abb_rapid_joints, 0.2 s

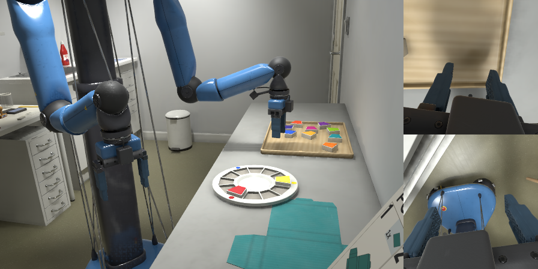R joints -12 4 110 0 -113 12, 438 -142 87, 0 0 -100, 0 -100 0, 94. L joints 43 3 106 0 -109 -14, 352 465 66, 0 -1 -100, 47 -88 1, 49. Torso joints 735. Camera 1193 -393 474, -80 51 -32, 55 83 -6
T_ROB_R: MoveAbsJ [-11.6,3.5,109.7,0.1,-113.2,11.7], vmax, fine, tool0;
T_ROB_R: g_MoveTo 94.0;
T_ROB_L: MoveAbsJ [42.7,3.3,105.9,0.4,-109.4,-14.5], vmax, fine, tool0;
T_ROB_L: g_MoveTo 49.3;
Set_torso [735.4];

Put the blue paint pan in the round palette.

T_ROB_L: MoveAbsJ [49.2,5.2,103.5,0.1,-108.8,-19.6], vmax, fine, tool0;
